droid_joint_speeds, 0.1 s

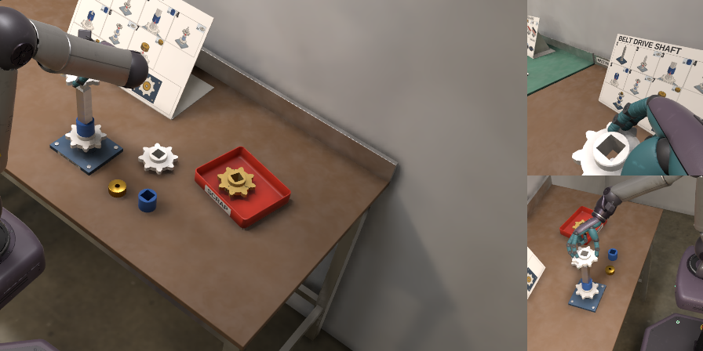R joints 14 19 8 109 69 53 -63, 505 135 265, -20 62 -76, 92 39 7, 64, tips 14 5 125, 23 77 125, 5 91 125, -10 43 55, -22 42 51. Torso joints 692. Camera -409 -765 1320, 63 28 -73, 54 -83 15

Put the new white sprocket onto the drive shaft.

[0.02, 0.05, 0.01, 0.03, 0.04, -0.02, -0.10, 0.48, 0.000, 0.000, 0.000, 0.000, 0.000, 0.000, 0.000, 0.000, 0.000, 0.000, 0.000, 0.000, 0.000, 0.000, 0.000, 0.000]
